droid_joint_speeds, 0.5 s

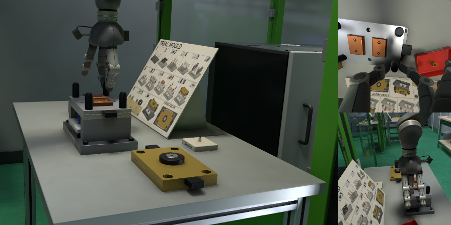R joints 33 33 28 111 -36 48 -88, 558 -87 150, 0 0 -100, 10 99 0, 23, tips 0 -24 176, 30 125 157, 0 22 178, -30 124 157. Torso joints 809. Camera 41 -1190 340, 55 81 -22, 83 -55 5

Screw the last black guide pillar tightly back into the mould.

[0.30, 0.12, 0.38, 0.00, -0.38, 0.11, -1.80, 0.85, 0.000, 0.000, 0.000, 0.000, 0.000, 0.000, 0.000, 0.000, 0.000, 0.000, 0.000, 0.000, 0.000]
